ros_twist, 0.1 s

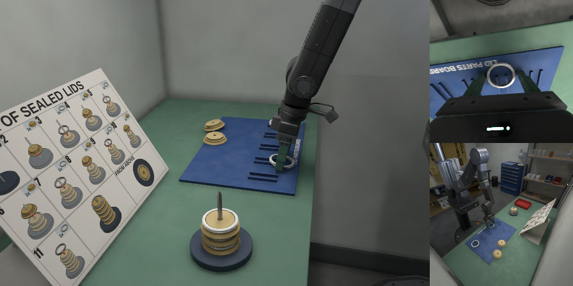R 498 -7 784, 16 2 -99, 0 100 2, 76. Base. Camera 386 800 1226, 31 -84 -44, -94 -33 -4

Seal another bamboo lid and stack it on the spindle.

twist: {linear: {x: 0.000, y: 0.000, z: 0.000}, angular: {x: 0.00, y: 0.00, z: 0.00}}
gripper: {position: 0.036}
cmd_vel: {linear: {x: 0.000, y: 0.000}, angular: {z: 0.00}}
